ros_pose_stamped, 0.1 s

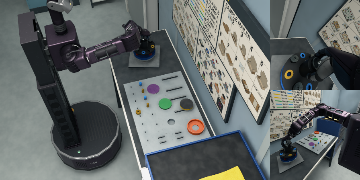R 515 79 152, 0 0 -100, 92 39 0, 45, tips 12 10 105, 21 68 105, 5 68 105, -8 33 49, -18 34 44. Base. Camera 129 -1400 1577, 12 61 -78, 96 -28 -7
pose: {position: {x: 0.5152, y: 0.0794, z: 0.1523}, orientation: {x: -0.554, y: -0.833, z: 0.000, w: 0.001}}
gripper: {position: 0.0447}
thumb: {thumb_x: 0.0120, thumb_y: 0.0104, thumb_z: 0.1045}
index: {index_x: 0.0207, index_y: 0.0679, index_z: 0.1053}
middle: {middle_x: 0.0053, middle_y: 0.0676, middle_z: 0.1051}
ring: {ring_x: -0.0081, ring_y: 0.0335, ring_z: 0.0493}
little: {little_x: -0.0178, little_y: 0.0335, little_z: 0.0443}
base: {forward: 0.0000, left: 0.0000, turn_left: 0.000}

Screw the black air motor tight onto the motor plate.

pose: {position: {x: 0.5158, y: 0.0797, z: 0.1518}, orientation: {x: -0.680, y: -0.733, z: 0.000, w: 0.002}}
gripper: {position: 0.0303}
thumb: {thumb_x: 0.0143, thumb_y: 0.0344, thumb_z: 0.0996}
index: {index_x: 0.0190, index_y: 0.0556, index_z: 0.1036}
middle: {middle_x: 0.0050, middle_y: 0.0541, middle_z: 0.1021}
ring: {ring_x: -0.0082, ring_y: 0.0340, ring_z: 0.0484}
little: {little_x: -0.0176, little_y: 0.0334, little_z: 0.0436}
